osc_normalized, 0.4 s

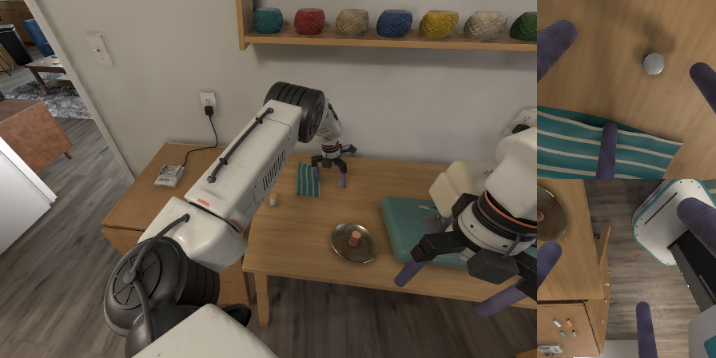R 434 27 307, 0 0 -100, 0 -100 0, 116. L 761 463 24, 19 -18 -96, -24 -96 13, 114. Camera 107 67 691, 44 58 -69, 79 -61 0

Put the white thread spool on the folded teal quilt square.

[0.000, 0.000, 0.000, 0.000, 0.000, 0.000, -1.00, -0.185, 0.073, 0.343, 0.022, 0.014, 0.001, -0.77]
